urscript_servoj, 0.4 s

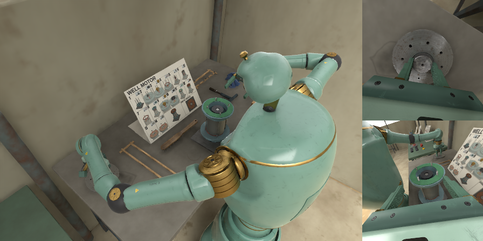R joints 47 95 -47 125 -35 67 -109, 352 -234 257, 1 95 -31, 100 -1 0, 100. L joints 68 50 -57 68 103 -108 -26, 564 430 30, 0 0 -100, 95 30 0, 46. Torso joints 280. Base. Camera -113 577 952, 51 -49 -70, -70 -71 -1
servoj([0.8171, 1.6647, -0.8202, 2.1775, -0.6127, 1.1620, -1.9023]) # right
rq_move(23) # right
servoj([1.1829, 0.8666, -0.9942, 1.1805, 1.8010, -1.8909, -0.4462]) # left
rq_move(149) # left
set_torso([0.280])
set_base([0.000, 0.000, 0.0000])

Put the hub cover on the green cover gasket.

servoj([0.8159, 1.6670, -0.8231, 2.1776, -0.6102, 1.1624, -1.9081]) # right
servoj([1.1983, 0.8769, -0.9937, 1.1981, 1.8219, -1.9176, -0.4244]) # left
rq_move(163) # left
set_base([0.000, 0.000, -0.0001])
